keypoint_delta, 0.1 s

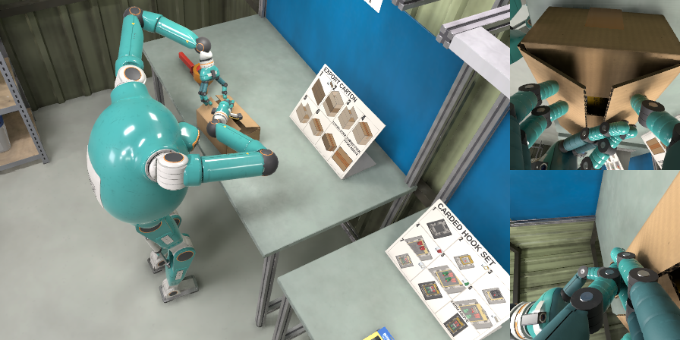R -28 1391 1499, 21 19 96, -4 98 -19, 0, tips 0 23 142, 12 25 158, -12 23 157. L -89 1424 1526, 25 86 -44, 81 6 58, 69, tips 0 46 146, 12 -44 147, -12 -35 146. Base. Camera 1571, 5 78 62, 100 -6 0

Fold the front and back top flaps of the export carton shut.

R503511504501501501501501501t500516489i500490499m500487498 L501503501495500497505501505t500495500i500501500m500503500 B500500500
